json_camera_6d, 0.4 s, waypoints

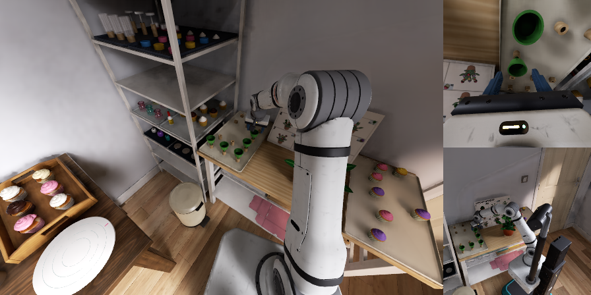R 185 -100 816, 11 40 91, -94 -25 22, 64. Base. Camera 641, 0 -68 -74
{"arm": {"position": [0.185, -0.100, 0.816], "rotation": [-0.313, 0.882, -0.352, -0.943, -0.246, 0.223], "gripper": 0.064}, "base": [0.000, 0.000, 0.000]}

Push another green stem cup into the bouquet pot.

{"arm": {"position": [0.188, -0.088, 0.845], "rotation": [-0.313, 0.881, -0.354, -0.943, -0.245, 0.223], "gripper": 0.024}, "base": [0.000, 0.000, 0.000]}
